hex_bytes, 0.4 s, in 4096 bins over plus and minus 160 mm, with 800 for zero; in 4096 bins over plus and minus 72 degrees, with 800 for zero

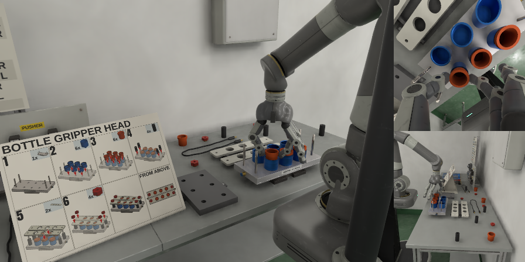R 232 414 878, 0 100 0, 96 0 -29, 39, tips 0 -32 175, 30 96 176, 0 30 178, -30 96 176. Base. Camera 524, -1 36 93, 100 4 0

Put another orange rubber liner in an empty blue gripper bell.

7F980983D800800800D7E800800800800800800800800800800800800800800800
